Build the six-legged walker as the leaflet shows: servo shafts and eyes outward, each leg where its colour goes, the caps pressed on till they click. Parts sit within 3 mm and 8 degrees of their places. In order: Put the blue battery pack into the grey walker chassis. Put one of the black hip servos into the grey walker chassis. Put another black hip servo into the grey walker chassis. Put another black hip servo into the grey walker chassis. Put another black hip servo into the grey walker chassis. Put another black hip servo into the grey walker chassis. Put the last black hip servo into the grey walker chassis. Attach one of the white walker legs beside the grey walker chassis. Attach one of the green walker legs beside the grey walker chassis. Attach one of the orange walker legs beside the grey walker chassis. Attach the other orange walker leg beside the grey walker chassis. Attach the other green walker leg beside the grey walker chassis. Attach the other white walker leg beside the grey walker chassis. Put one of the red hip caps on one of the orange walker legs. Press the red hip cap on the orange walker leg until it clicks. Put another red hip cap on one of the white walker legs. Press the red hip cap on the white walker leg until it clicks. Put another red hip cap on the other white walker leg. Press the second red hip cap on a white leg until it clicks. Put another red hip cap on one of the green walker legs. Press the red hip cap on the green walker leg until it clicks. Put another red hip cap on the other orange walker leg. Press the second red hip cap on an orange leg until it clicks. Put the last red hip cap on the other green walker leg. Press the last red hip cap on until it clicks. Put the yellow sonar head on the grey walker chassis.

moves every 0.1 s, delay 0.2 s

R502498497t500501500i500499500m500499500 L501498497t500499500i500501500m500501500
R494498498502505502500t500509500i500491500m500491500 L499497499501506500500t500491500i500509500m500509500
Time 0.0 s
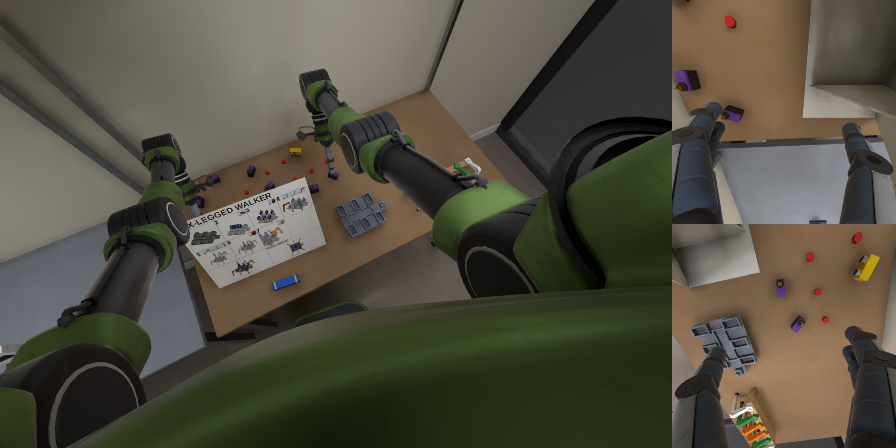C568 R490696400500600500467500594126t500425646i512574647m488574647e517610342 L386710355500600500533500406126t500575645i512426647m488426647e414620299

R483498499505512506500t500512500i500488500m500488500 L494496501503514499500t500488500i500512500m500512500
R471497499509520510500t500511500i500489500m500489500 L489492502505525498500t500489500i500511500m500511500
R463494497512525514500t500510499i500490499m500490499 L484488501506535498500t500489500i500511500m500511500
R459486490513527517500t500511500i500489500m500489500 L483483496507542498500t500489500i500511500m500511500
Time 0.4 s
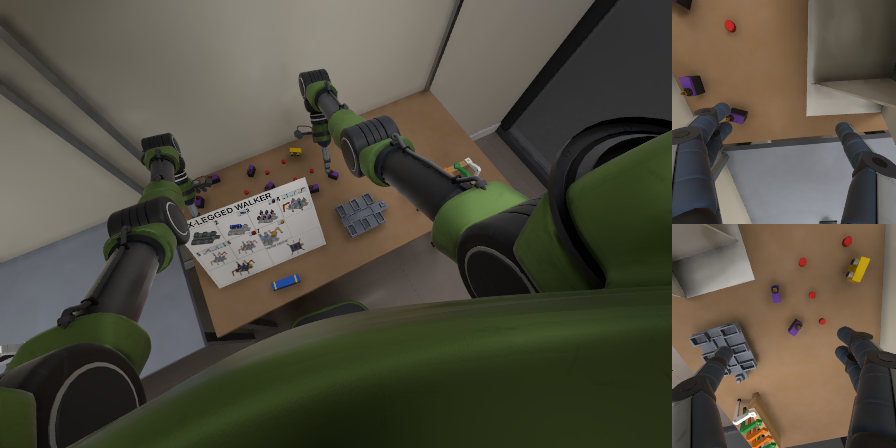C568 R485696401495600505478494597109t500436646i512562647m488562647e518615339 L384710356502600503519502402109t500564646i512437647m488437647e414620298

R459478481513527518500t500511500i500489500m500489500 L484477491507546498500t500489500i500511500m500511500
R463468470512525518500t500512500i500488500m500488500 L487470483506547499500t500489500i500511500m500511500
R467460458510521517500t500511500i500489500m500489500 L490461475505548499500t500489500i500511500m500511500
R473456446508516515500t500511500i500489500m500489500 L493454469504548500500t500489500i500511500m500511500
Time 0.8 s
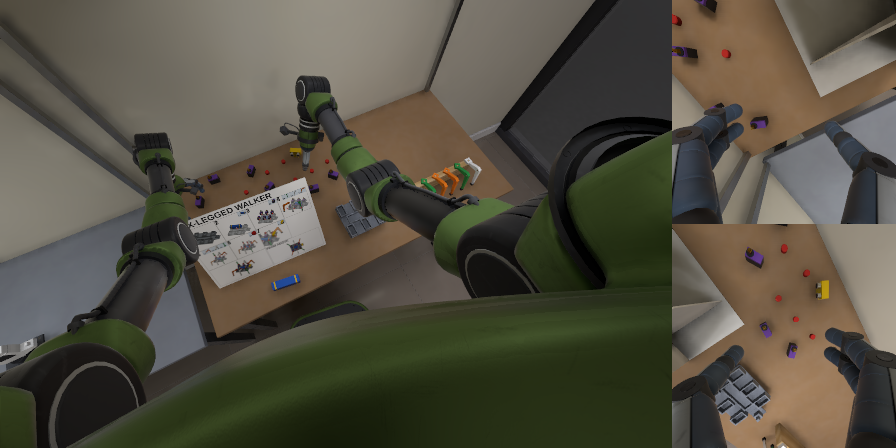C568 R470690397481595524513478597083t500449646i512549647m488549647e523633322 L378703354508599509468511406084t500551646i512450647m488450647e418631288

R478457436506511513500t500511500i500488500m500488500 L495448464503549501500t500489500i500511500m500511500
R483467429505506509500t500512500i500488500m500488500 L497447461502549502500t500489500i500512500m500512500
R487482423504501504500t500512500i500488500m500488500 L498449457501550503500t500488500i500512500m500512500
R490499421503497500500t500509498i500493499m500493499 L500456457500548504500t500488500i500512500m500512500
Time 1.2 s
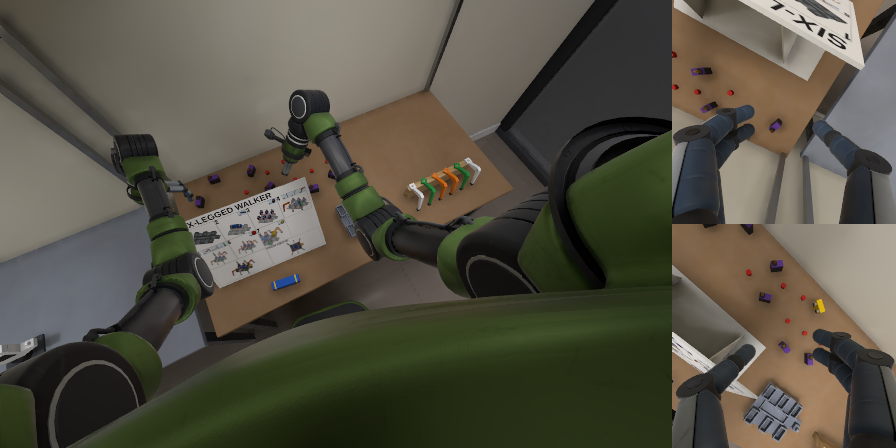C568 R461675374470588536532473591052t500465646i512534647m488534647e528646303 L376684342512599507417514446054t500536646i512465647m488465647e423642274

R493514421501493496500t500503500i500497500m500497500 L502467458500545506500t500495499i500504499m500504499
R495527424499490493500t500509498i500493499m500493499 L503477463499538506500t500484495i500513497m500513497
R496538428497487491500t500518495i500486497m500486497 L504485469499530506500t500497499i500503499m500503499
R495546432494486489500t500499500i500499500m500499500 L503491479499520505500t500487496i500510498m500510498
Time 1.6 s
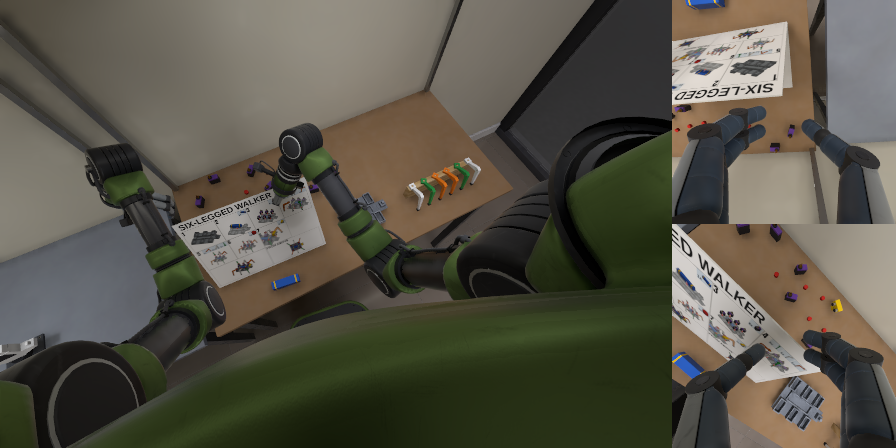C568 R458680347472589535523471593035t500474645i512527646m488527646e534652287 L376673328508600501401508494029t500523644i512476645m488476645e429649261

R495551436493485489500t500493502i500504501m500504501 L502496489500511503500t500504502i500499501m500499501
R495554439492484488500 Lt500495500i500504500m500504500
R495555440492483488500 Lt500506503i500497502m500497502
R495557442491483488500 Li500497501m500497501
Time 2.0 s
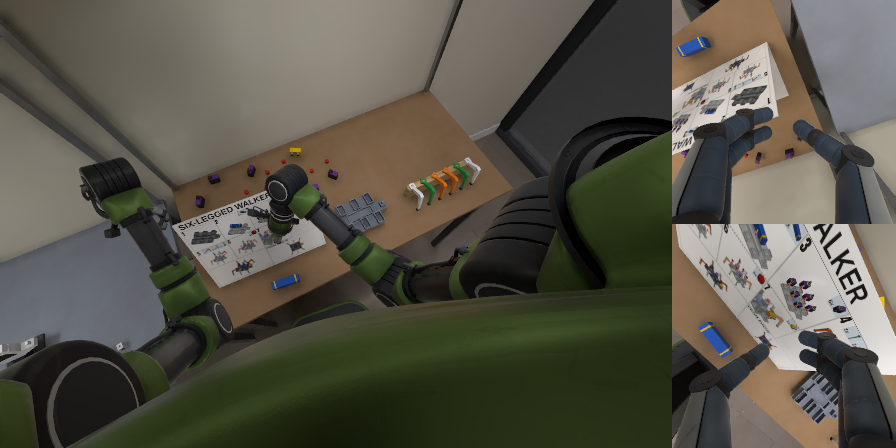C568 R457695328478594526505475597037t500472645i512526647m488526647e538653279 L376671324505600500400504507024t500521644i512479646m488479646e432651256

R496558443491483488500
R497558449492484489500
R498555457493485490500 Lt500501500
R498547469494487491500
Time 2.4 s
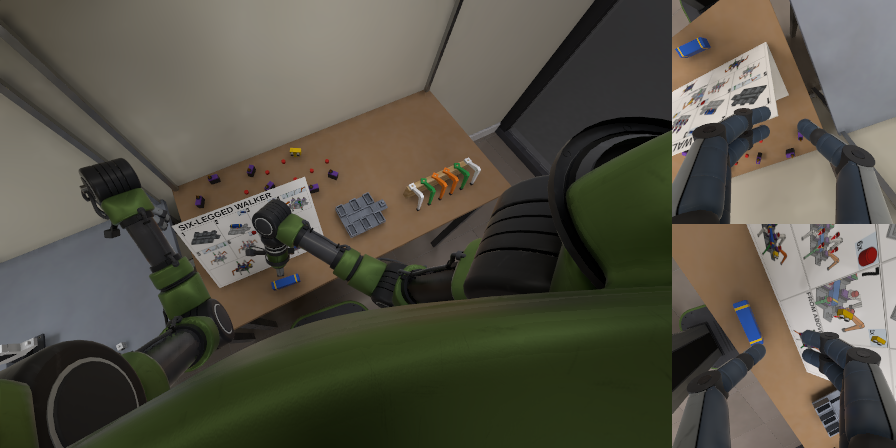C568 R456718306491599512480487597040t500471646i512528647m488528647e535653278 L376671324505600500400505507030t500524646i512477647m488477647e432651256

R499538480495489493500
R500529489496493495500
R501523495498496498500
R501516498
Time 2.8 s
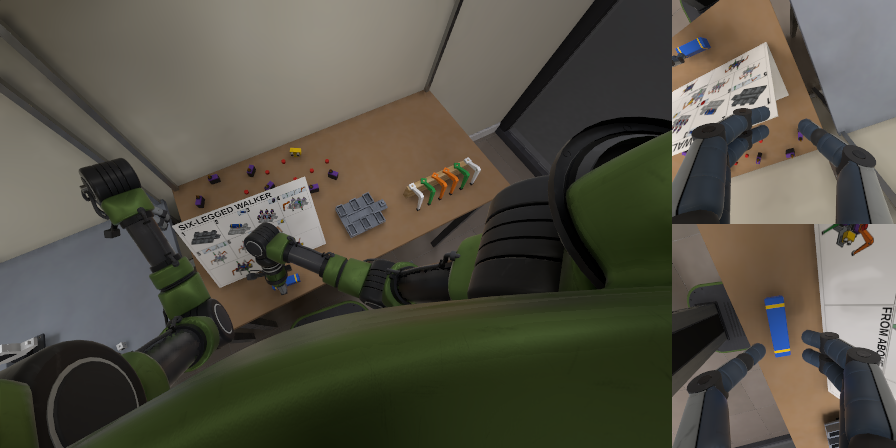C568 R455731299498600506468493594040t500471646i512528647m488528647e528652279 L376671324505600500400505507031t500525646i512476647m488476647e432651256

R501512499
R501507500
R501504500
hold
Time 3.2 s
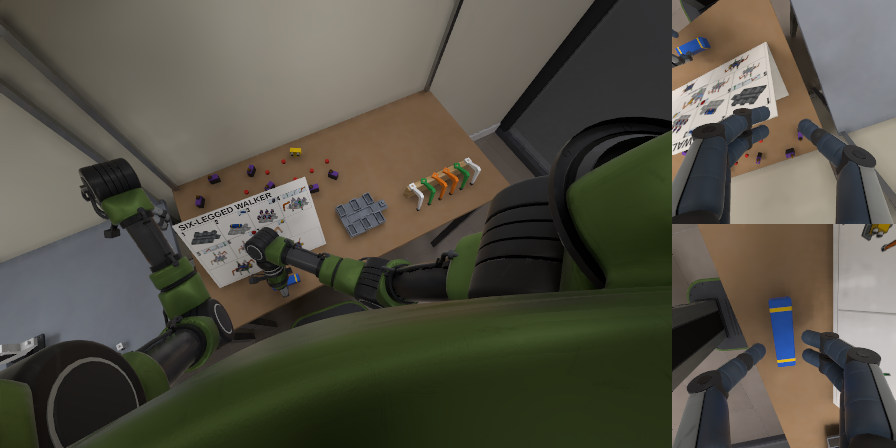C568 R455736299498600505466494594040t500471646i512528647m488528647e526651280 L376671324505600500400505507031t500525646i512476647m488476647e432651256

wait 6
L502499499
R502499499 L503498499
hold
hold
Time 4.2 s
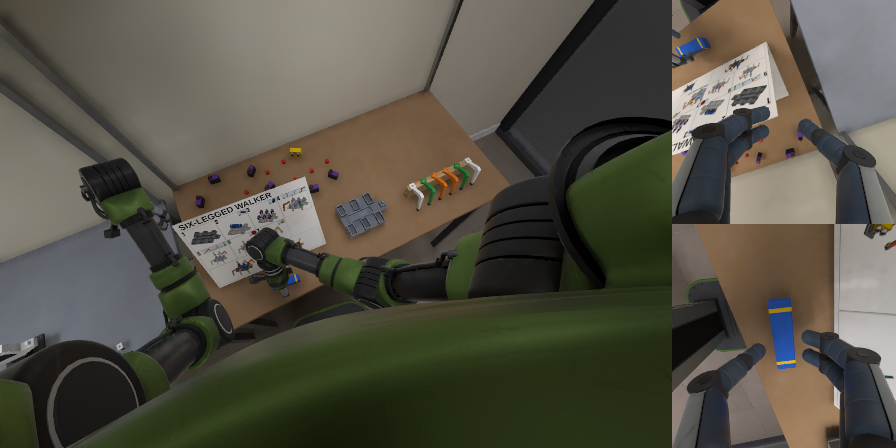C568 R455736299498600505467494594040t500471646i512528647m488528647e526651280 L376671324505600500400505507031t500525646i512476647m488476647e432651256

L502499499
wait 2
R500503500
R500507500
R500511500
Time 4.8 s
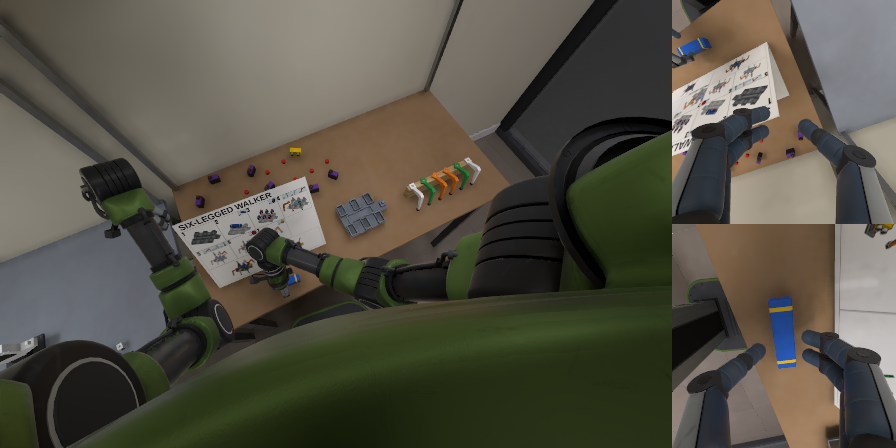C568 R455737299498600505467494594040t500471646i512528647m488528647e526651280 L377671324505600500400505507031t500525646i512476647m488476647e432651256

R501513500
R501513500
R501511499t500505500i500496500m500496500
R501508499i500495500m500495500
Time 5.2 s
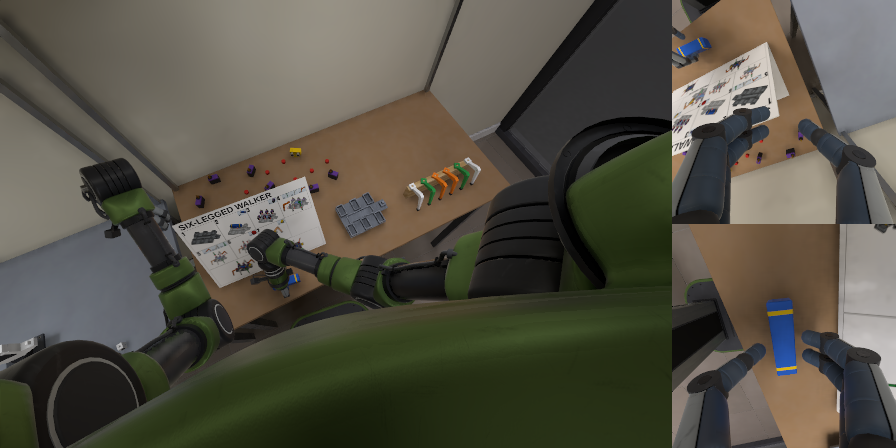C568 R455741299498600505467494594039t500471646i512528647m488528647e524650281 L377671324505600500400505507031t500525646i512476647m488476647e432651256

R501506499t500505500i500495500m500495500
Rt500505500i500495500m500495500
Rt500505500i500495500m500495500
Rt500505500i500495500m500495500
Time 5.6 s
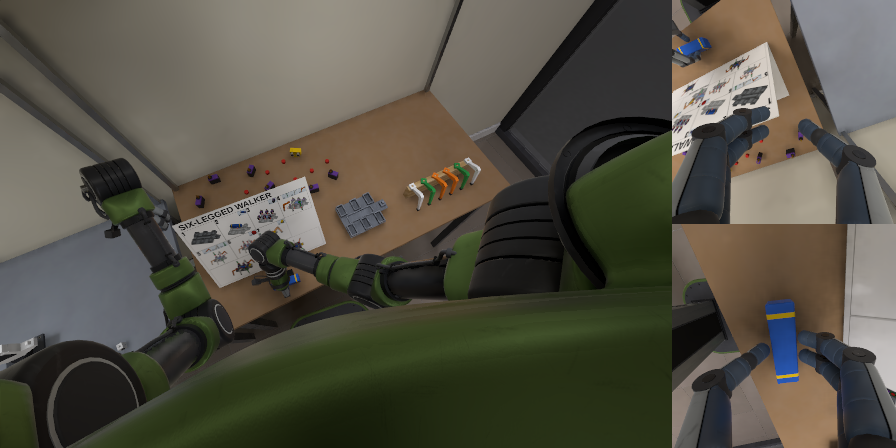C568 R455743299498600505467494594029t500477646i512522647m488522647e522650282 L377671324505600500400505507031t500525646i512476647m488476647e432651256

Rt500501500i500499500m500499500
Rt500506497i500495498m500495498
Rt500512495i500491497m500491497
R501497499t500515494i500488496m500488496
R501492499
R501485500t500514495i500488496m500488496
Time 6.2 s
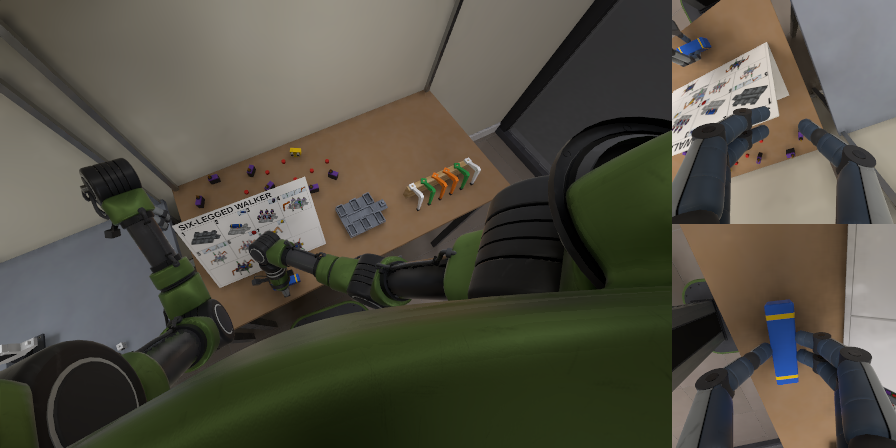C568 R455743299498600505467494594023t500480645i512520647m488520647e522650282 L377671324505600500400505507031t500525646i512476647m488476647e432651256

R501478501500501500500
R502472506500508501500
R503468513500517501500
R506463526501527502500
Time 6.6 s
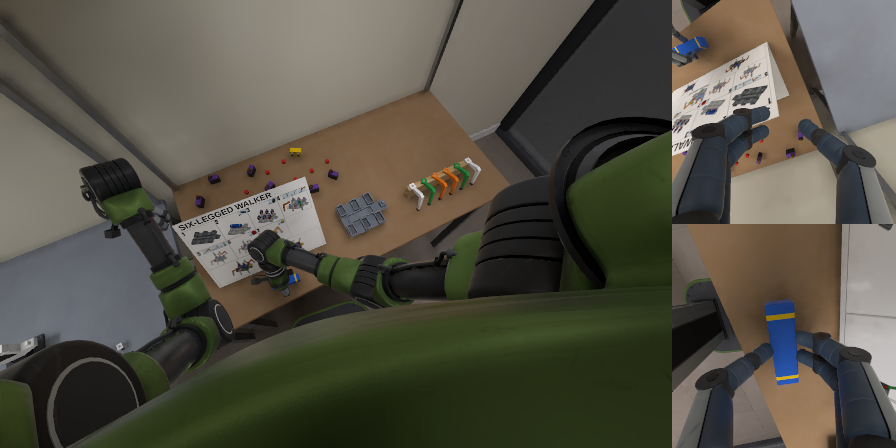C568 R455737299498600505469494595023t500480645i512520646m488520647e525651281 L377671324505600500400505507031t500525646i512476647m488476647e432651256

R510457539501533503500
R518453549502539504500
R526451553502542504500
R537452550502546503500
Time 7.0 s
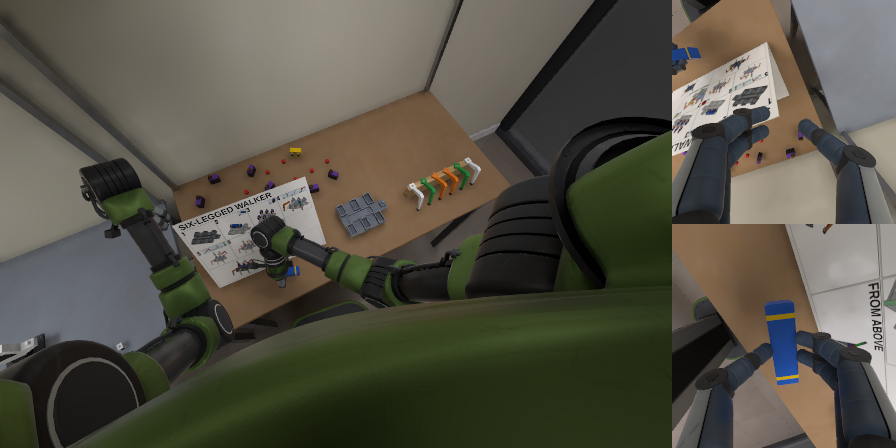C568 R458723311497600507505493600023t500480645i512520646m488520647e533653280 L377671324505600500400505507031t500525646i512476647m488476647e432651256

R545455545502548502500
R553462539502551501500
R557471536502553501500
R559483534501555500500
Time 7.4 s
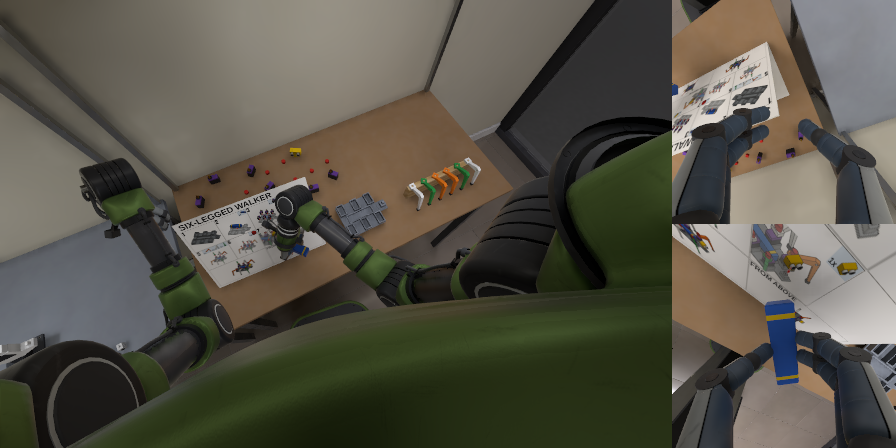C568 R469709326498599510552492585023t500480645i512520646m488520647e544654276 L377671324505600500400505507031t500525646i512476647m488476647e432651255

R559493534501556499500
R557504536500556499500
R556513539500556499500
R554521540500556499500
